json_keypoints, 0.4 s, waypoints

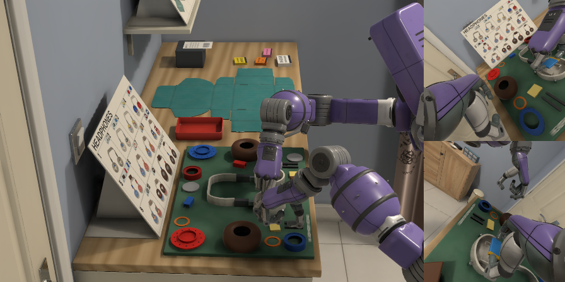R 519 64 46, 7 -1 -100, 14 99 0, 22, tips 17 22 106, 17 72 107, 6 45 64, -10 42 57. L 499 267 98, 0 0 -100, -99 16 0, 22, tips 16 -21 106, 17 -73 108, 6 -43 74, -10 -40 66. Base. Camera 537 1467 988, 8 -87 -48, -100 -8 -3
{"right": {"points": [510.8, 64.9, 165.2, 516.5, 43.2, 45.5, 522.4, 84.9, 45.6], "thumb": [17.4, 21.5, 106.0], "index": [16.6, 72.5, 107.2], "middle": [6.3, 44.7, 64.4], "ring": [-10.0, 42.0, 57.2]}, "left": {"points": [499.1, 266.8, 217.7, 478.4, 270.3, 97.7, 519.8, 263.5, 97.7], "thumb": [16.4, -21.1, 106.3], "index": [16.8, -72.6, 107.5], "middle": [6.1, -43.4, 73.8], "ring": [-9.9, -40.3, 65.5]}, "base": [0.0, 0.0, 0.000]}

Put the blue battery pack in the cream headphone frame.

{"right": {"points": [510.8, 63.9, 158.1, 517.5, 49.6, 38.4, 521.3, 76.7, 38.5], "thumb": [16.5, 24.4, 105.2], "index": [16.8, 68.9, 106.9], "middle": [6.3, 44.2, 64.7], "ring": [-10.0, 41.3, 57.8]}, "left": {"points": [499.0, 266.3, 217.9, 478.0, 269.7, 97.9, 519.7, 263.3, 97.9], "thumb": [17.0, -20.9, 106.3], "index": [15.9, -72.4, 107.5], "middle": [6.1, -43.5, 73.6], "ring": [-9.9, -40.3, 65.7]}, "base": [-0.1, -0.2, 0.000]}
